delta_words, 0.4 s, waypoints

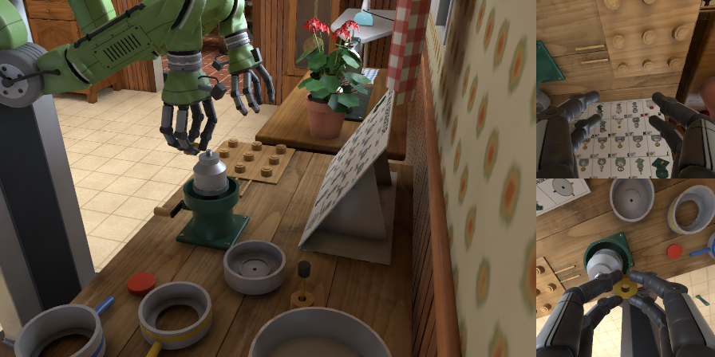R -147 351 769, -1 100 0, -57 0 -82, 6, tips 19 -10 145, 18 11 145, -18 12 145, -18 -12 145. L -25 375 1080, 31 94 -15, 43 0 90, 69, tips 19 43 146, 18 -43 146, -18 -43 146, -18 42 146. Base. Camera 574, 0 48 88, 100 -1 0

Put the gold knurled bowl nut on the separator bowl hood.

R right 18 up 7 away 20 ccw 35 close 6t499507497i500488495m500489495r500513494 L left 2 up 7 tipaway 0t500500500i500499500m500500500r500500500 B500500500
